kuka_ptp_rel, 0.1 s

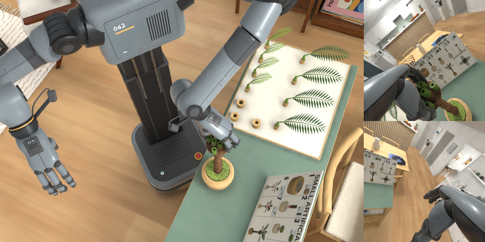R joints -7 73 41 120 -101 92 -163, 423 -361 556, 0 0 -100, 100 0 0, 96, tips 17 -13 122, 29 106 123, 6 107 125, -18 107 121. L joints 112 44 -109 110 -104 78 -52, 478 65 372, 0 0 -100, -79 -62 0, 63, tips 17 -8 124, 27 -85 125, 6 -90 124, -14 -42 57. Torso joints 937. Base. Camera 867 -143 1417, -43 12 -89, 42 90 -8

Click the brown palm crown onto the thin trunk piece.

L: PTP_REL {A1 0.11, A2 0.13, A3 0.06, A4 0.11, A5 0.10, A6 0.07, A7 -0.06}
L: GRIP(47.7)
